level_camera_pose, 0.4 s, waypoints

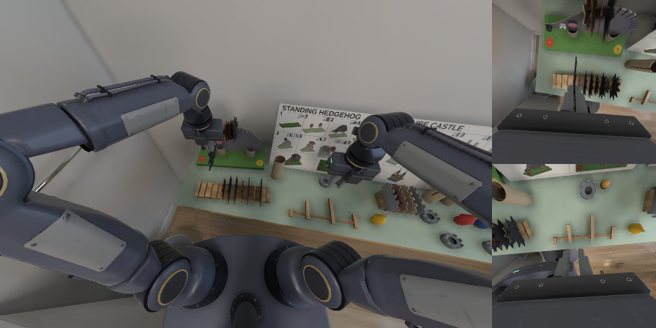R 282 456 250, 0 100 0, 98 0 -19, 16. L -123 425 372, 1 99 14, 100 0 -8, 2. Base. Head 0 54. Camera 682, 0 81 58, 100 0 0
R571614312500600500598500481016 L469606343501599514600500492002 B500500500 E500500

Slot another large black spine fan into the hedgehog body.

R571614313499600500598501481016 L483584366500599514600501491000
